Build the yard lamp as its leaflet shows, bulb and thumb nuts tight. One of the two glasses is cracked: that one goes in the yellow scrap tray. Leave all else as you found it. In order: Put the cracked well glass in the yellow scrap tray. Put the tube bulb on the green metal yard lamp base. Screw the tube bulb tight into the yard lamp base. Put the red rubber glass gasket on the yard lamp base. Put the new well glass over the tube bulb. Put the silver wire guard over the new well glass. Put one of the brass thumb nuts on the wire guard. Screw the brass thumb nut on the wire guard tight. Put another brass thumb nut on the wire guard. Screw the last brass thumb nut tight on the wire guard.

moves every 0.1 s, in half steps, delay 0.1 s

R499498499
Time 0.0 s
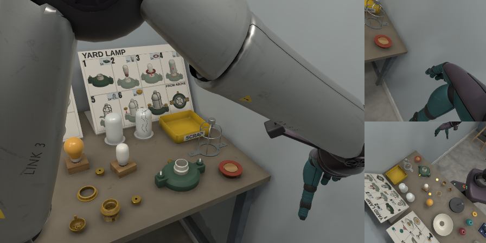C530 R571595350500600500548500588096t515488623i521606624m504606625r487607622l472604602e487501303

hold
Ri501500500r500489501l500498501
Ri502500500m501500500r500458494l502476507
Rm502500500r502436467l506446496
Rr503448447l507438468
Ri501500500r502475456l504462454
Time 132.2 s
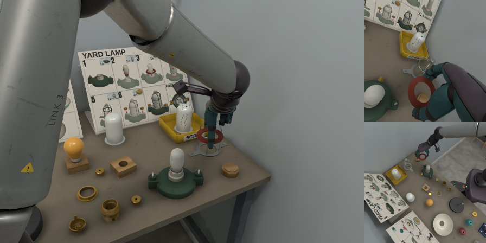C530 R522600404500600500506500600068t515506625i524590626m507590626r490542557l478542552e473500325

R417500464
R415500466
R425506467
R442516476
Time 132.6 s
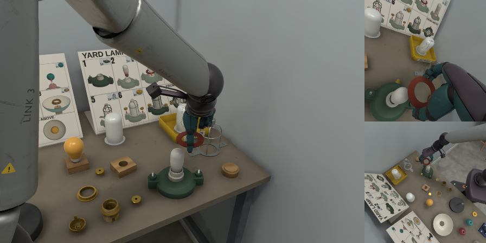C530 R509600399500600500507500600068t515506625i524590626m507590626r490542557l478542552e466496318

R463526483
R482530490
R493526493
hold
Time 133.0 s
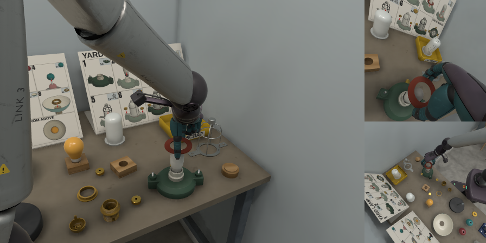C530 R505605398500600500506500600068t515506625i524590626m507590626r490542557l478542552e465496317

R500506497
hold
hold
R501502499
R501506499
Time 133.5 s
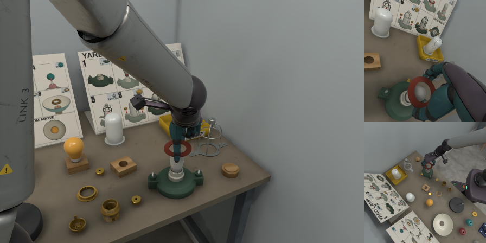C530 R505606398500600500506500600068t515506625i524590626m507590626r490542557l478542552e466496318

R500514497
R499520499
R499526499
R499528499
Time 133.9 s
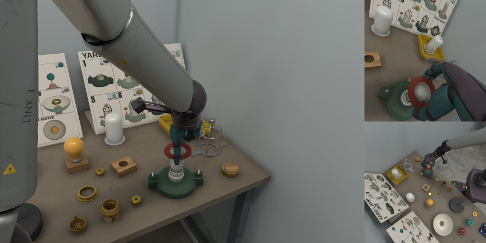C530 R505609398500600500506500600068t515506625i524590626m507590626r490542557l478542552e468497319

R500530497
R501532496
R500530497e517510517
R500528497
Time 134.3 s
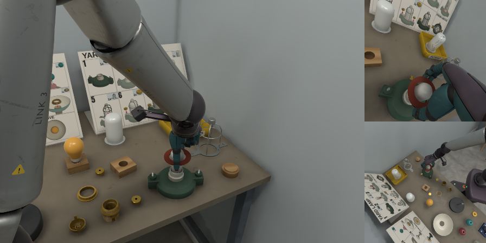C530 R506614398500600500506500600068t515506625i524590626m507590626r490542557l478542552e471498321

R500522497
R500516497
hold
hold
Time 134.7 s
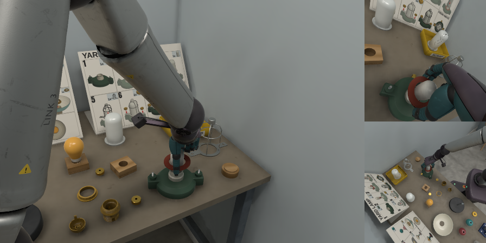C530 R506617398500600500506500600068t515506625i524590626m507590626r490542557l478542552e473499323

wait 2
R500500500
R500504500
R499506499
R499508499
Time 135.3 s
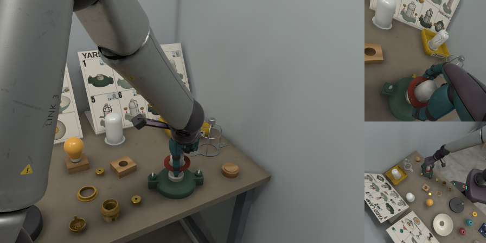C530 R505618398500600500506500600068t515506625i524590626m507590626r490542557l478542552e474500323

R500508497
R500510497t501507500
R500510497
R499510499
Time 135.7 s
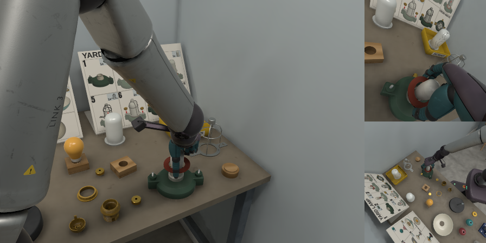C530 R505619398500600500506500600068t515506625i524590626m507590626r490542557l478542552e475500324

R499508499
R499508499
R501508499
R501510499
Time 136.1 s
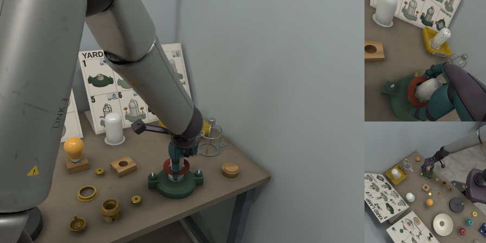C530 R505621398500600500506500600068t515506625i524590626m507589626r490542557l478542552e476501324

R501510499
R499510499
R499508499
hold
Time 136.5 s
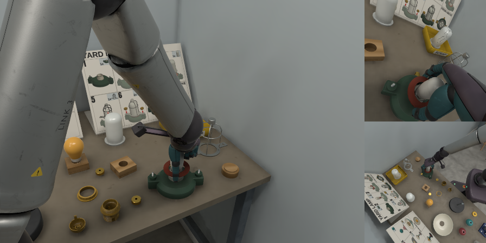C530 R505623398500600500506500600068t515506625i524590626m507589626r490542557l478542552e478502325

hold
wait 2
R500500497
R500502497
R500504497
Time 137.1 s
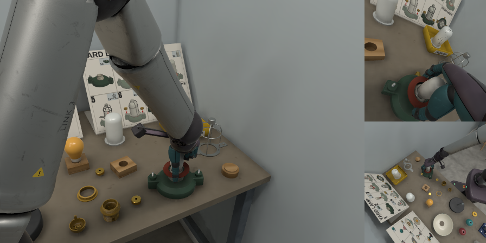C530 R505623398500600500506500600068t515506625i524590626m507589626r490542557l478542552e478502325

R500506497
R499506499
R499508499
R499506499
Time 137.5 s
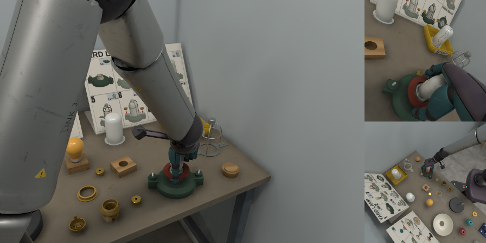C530 R505625398500600500506500600068t515506625i524590626m507589626r490542557l478542552e479502325

R500508497
R500506497
R500508497
R500506497
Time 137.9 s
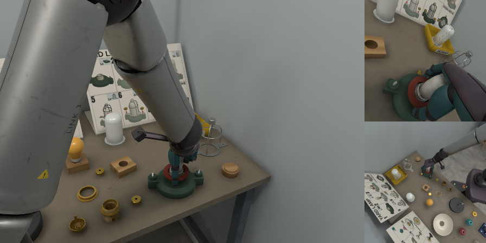C530 R505626398500600500506500600068t515506625i524590626m507589626r490542557l478542552e481503325

R500506497
R500504497
hold
R499498499
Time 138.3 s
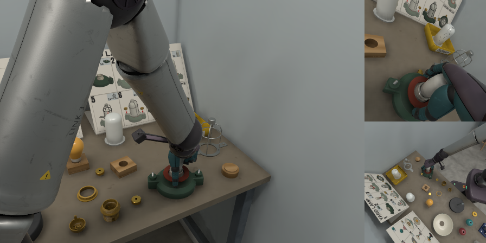C530 R505627398500600500506500600068t515506625i524590626m507589626r490542557l478542552e482503325

hold
hold
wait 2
Rt499507500
Rt499505500i500497500m500498500
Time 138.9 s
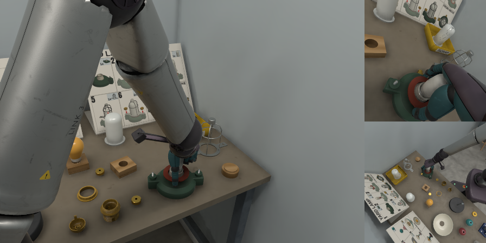C530 R505626398500600500506500600068t515506625i524590626m507589626r490542557l478542552e481503325

Rt500502500i500499500m500499500
Rt501499500i500501500m500501500
Rt501497500i500503500m500503500
Rt500495500i500505500m500505500
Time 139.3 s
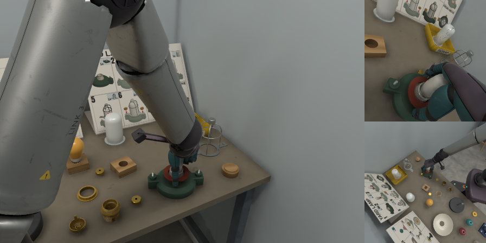C530 R505626398500600500506500600070t515505625i524591626m507590626r490542557l478542552e481503325

Rt500488500i500508501m500510500r500500503l500499502
Rt500490500i500507500r500499504l501497503
Rl500499503
hold
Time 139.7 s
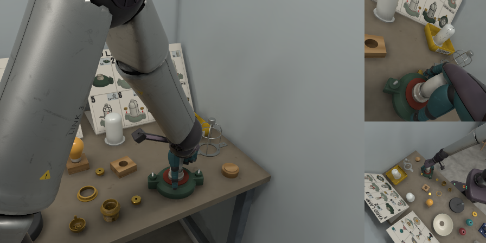C530 R505626398500600500506500600090t515494625i524598627m507600626r490541561l479540555e481503325

R500498497i500504499r500500502l500500502
Ri500506498
Ri500505498r500500502l500500502
Ri500502499r500500502l500500502
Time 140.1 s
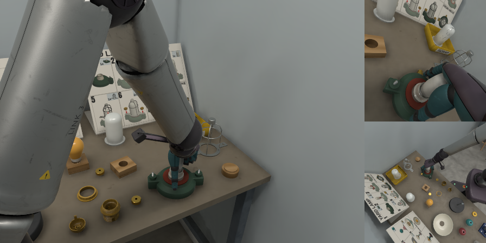C530 R505626397500600500506500600091t515493625i524598627m507601626r490541563l478540557e481503325

Ri500503499
Rr500499502l501499502
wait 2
R499486499r500500501
R499472499
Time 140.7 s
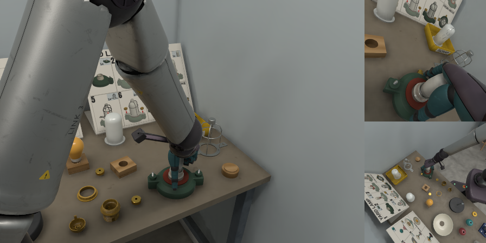C530 R505626397500600500506500600090t515493625i523598627m507601626r490540566l479539559e481503325

R500448497
R503432497
R500412497
R499400499
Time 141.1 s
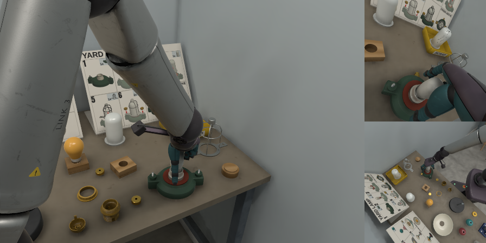C530 R505616397500600500506500600091t515493625i523598627m507601626r490540566l479539560e473499322

R493398501
R486406511i500502499m500499500
R472428525500498500500t500503501i500504499r500500499
R457450542500494500500t500501500i500502499r499500500
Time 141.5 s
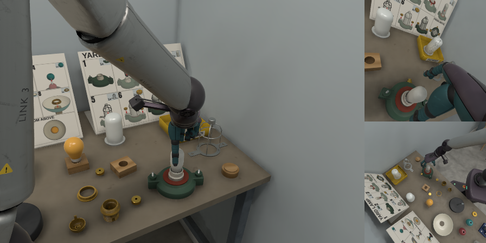C530 R504602398500600500506500600090t515493625i523597627m507600626r490540566l479539560e463495316

R440472556500492500500t500502501i500505499
R429486568500490500500t500503501i500501500m500498500r500501498l500500498
R422494572500490500500t500498500i500501500m499500500r501500500l500501500
R421498576501490499500t500503501i500498501m500498500r500500499l500500499
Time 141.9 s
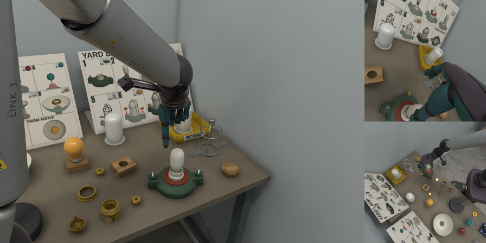C530 R495598408500600500502500600089t515496625i523601626m507599626r490540565l479539559e460495319

R419498575501492499500t500499499i500499500m500499500r500500501l500500501
R419498575500492500500t500501499i500499499
R419498575500492500500i500499499m500499500r500500501
R419496575501490501500t500499500i500501500
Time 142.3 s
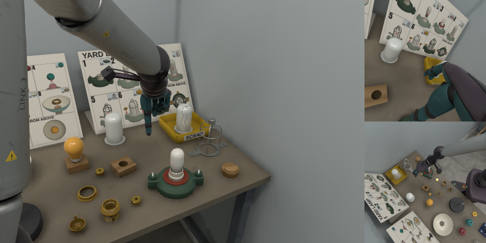C530 R481598421500600500497500600086t515497625i523599626m506598626r490540566l479539559e458497326

R419498575501490501500t500506501i500498501m500495500r500500498l500500499
R419498575501490501500t500503500i500498500m500499500r500501500l501500500e472520551
R421500573500490500500t500507500i500495500m500498500r500500498l500500498
R421500573501490499500t500498499i500498499m500501500r500500501l500500501
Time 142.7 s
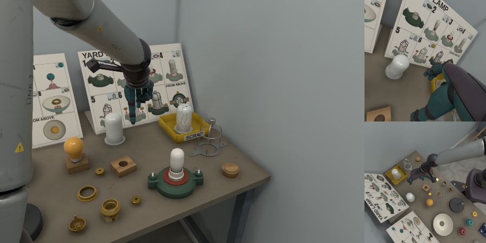C530 R467598435500600500491500600080t515501625i523596626m506595626r490541565l479539559e454500334

R419500572501490499500t500501500i500501500m500498500l500500501
R423504571503492500500t500497500i501500500m500500499
R435518559501492501500t500498500
R450538547t500499500i500500499m500501500
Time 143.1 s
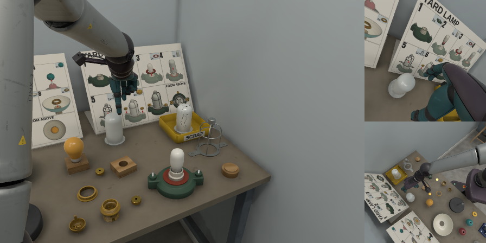C530 R455598445501600500486500599080t515500625i524596626m506595625r490540566l479539560e449505343

R467564530t500505500i500501500m500497500r500500499l500500499
R483582517t500499500m500499501r500500501l501500500
R492590506t500503500i500498500m500497500r500500499l500500499
R499586499t500497500i500498500m500501500r500500501l500500501
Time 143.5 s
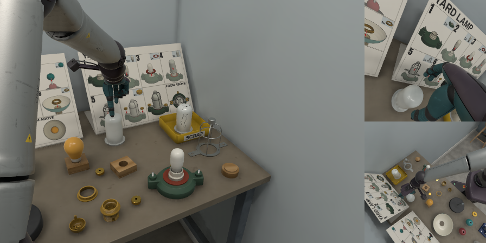C530 R450609451500600500484500599079t515501625i524597626m506594625r490540566l479539559e450511351

R500572497
R500552497
R500530497
R500514497
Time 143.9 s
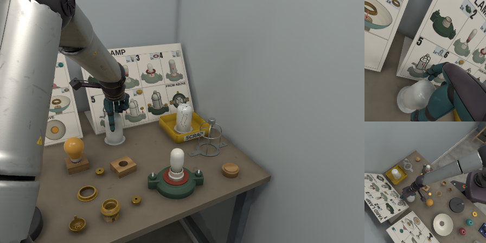C530 R450620451500600500484500599080t515499625i524595626m506594625r490540566l479539560e452514355

hold
hold
hold
Rt500503500i500496500m500495500
hold
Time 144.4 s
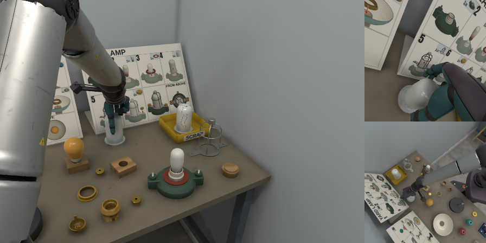C530 R450621451500600500484500599080t515499625i524595626m506594625r490540566l479539560e452515355

Ri500496500m500495500
Rt500503500i500496500m500495500
Ri500496500m500495500
Rt500503500i500496500m500495500
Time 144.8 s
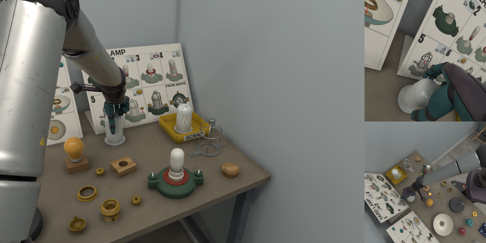C530 R450621451500600500484500599069t515503625i524588626m506586625r490540566l479539560e452515355

Rt500503500i500496500m500495500
Ri500496500m500495500
Rt500503500i500496500m500495500
Ri500496500m500495500
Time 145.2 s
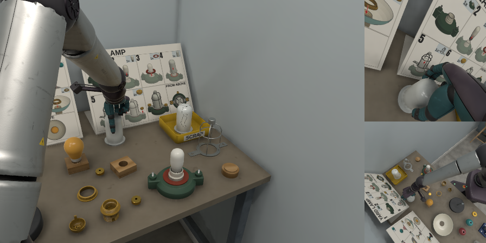C530 R450621451500600500484500599062t515506625i524584626m506581625r490540566l479539560e452515355

Rt500503500i500495500m500495500
Rt500503500i500495500m500495500
Rt500503500i500495500m500501500
Rt500503500i500495500m500501500
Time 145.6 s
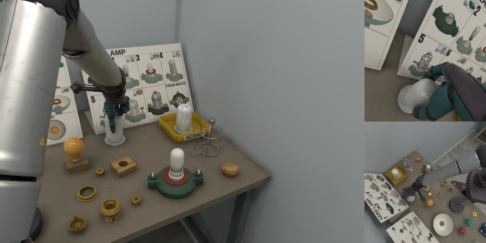C530 R450621451500600500484500599054t515508625i524578626m506577626r490540566l479539560e452515355

Rt500499500i500499500m500499500
Rt500504499i500497499m500496499r500500499l500500499
Rt500510499i499495499m500493498r500500497l501500497
Rt501515499i499493499m500492498
Rr500500497l501500497
Rt501516499i499491499m500492499r500500497l501500497
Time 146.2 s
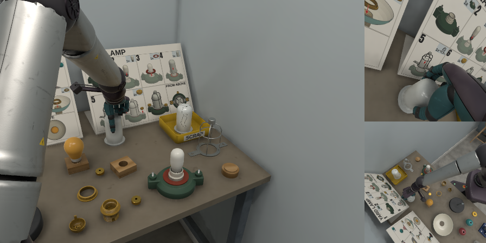C530 R450622451500600500484500599051t515510624i524576625m506576625r490540563l479539557e453515355

hold
Rr500500497l500500498
R500492497r500500497l500500498
R501482496
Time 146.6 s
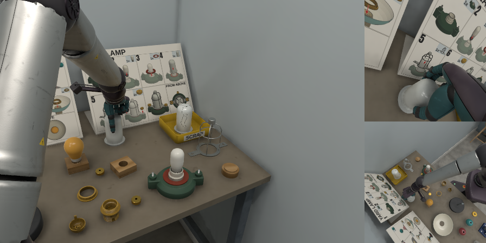C530 R450621451500600500484500599051t515510624i524576625m506576625r490540559l479539554e452515355

R503466497r500501498l500501498
R501448499
R501432496
R503422494r499501499l500501499
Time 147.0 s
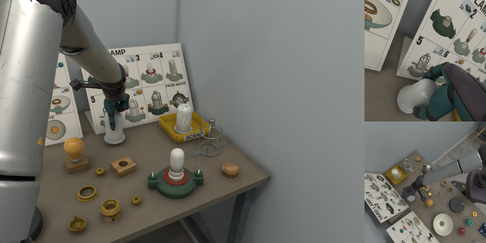C530 R450617451500600500484500599051t515510624i524576625m506576625r491541558l479540552e451512352

R511420486
R521422479e490470459
R533430468500502500500r500501499l500501499
R543436458500504500500
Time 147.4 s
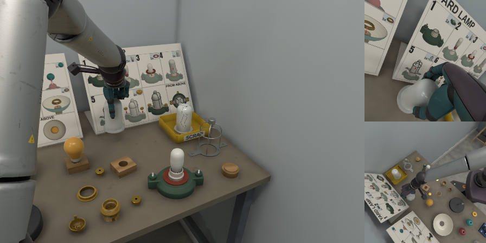C530 R452604449500600500484500599051t515510624i524576625m506576625r490541557l478541552e450507345

R551442449
R554446446500506500500
R554446446
R554446446500506500500
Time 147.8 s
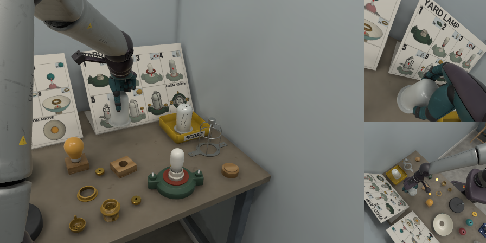C530 R461594440500600501487499599051t515510624i524576625m506576625r490542556l478542551e451501336

R555446445
R557448446500504500500
R558454445500504500500
R560462444500504500500
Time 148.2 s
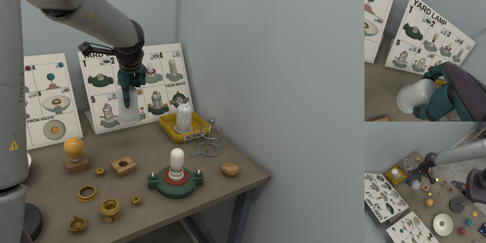C530 R470586432500600501490499599051t515510624i524576625m506576625r490542556l478542551e453497327

R562472441499504499500
R565482438499504499500
R567490436500504500500
R568496435500504500500
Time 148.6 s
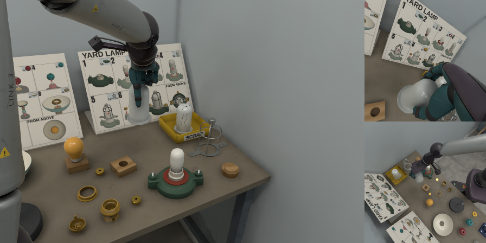C530 R480582422501600501492500600051t515510624i524576625m506576625r490542556l478542551e455495320

R568498435499504501500
R567498436499504501500
R567498436500504500500
R568496438500506500500
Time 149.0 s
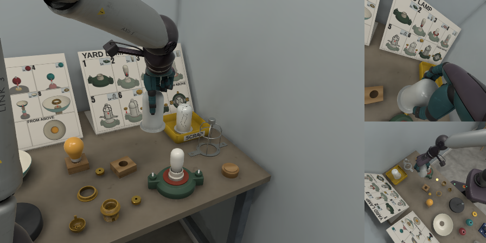C530 R490583414500600500494500600051t515510624i524576625m506576625r490542556l478542551e456494315

R567496436
R567498436500504500500
R560504444500504500500
R545516455
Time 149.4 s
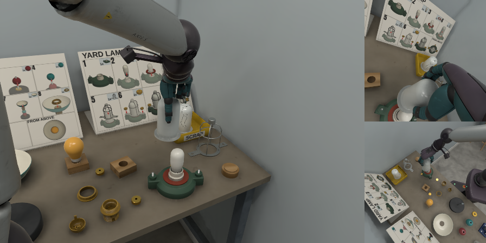C530 R501582404500600500497500600051t515510624i524576625m506576625r490542556l478542551e457493312

R528526472
R513532484
R504526493
R501516496
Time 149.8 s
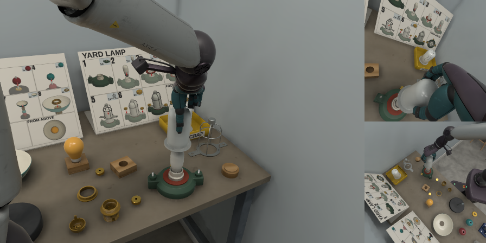C530 R505587399500600500498500600051t515510624i524576625m506576625r490542556l478542551e459494313

hold
Rt500516499i500492499m500492498r500501500
hold
hold
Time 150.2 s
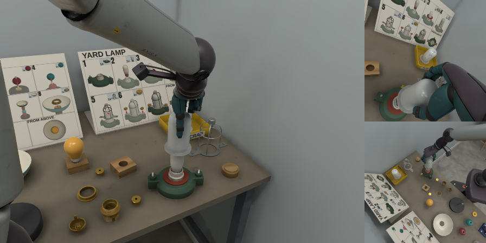C530 R505588399500600500498500600051t515510625i524576625m506576625r490543556l478542551e459494313

R500502497
R500506497
R500514497
R500520497
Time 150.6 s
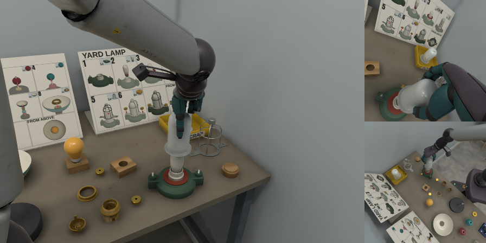C530 R505590399500600500498500600051t515509625i525576625m506576625r490543556l478542551e459494314

R500526497
R500530497
R499532499
R501534499
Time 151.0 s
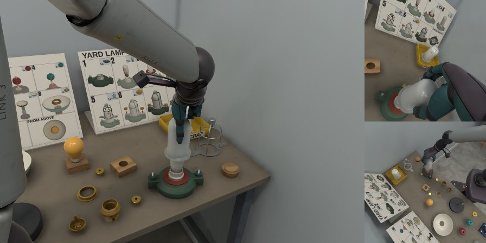C530 R505594399500600500498500600051t515509625i525576625m506576625r490543556l478542551e461495316

R501534499e508506523
R501532499
R500532500
R500532500
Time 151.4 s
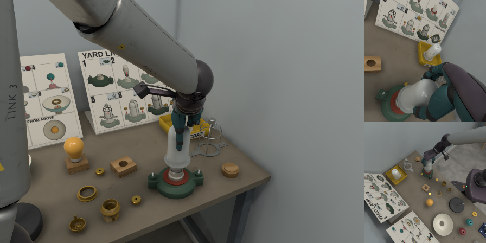C530 R506600399500600500498500600051t515509625i525576625m506576625r490543556l478542551e463496319

R500534497
R500534497
R500532497
R500526497
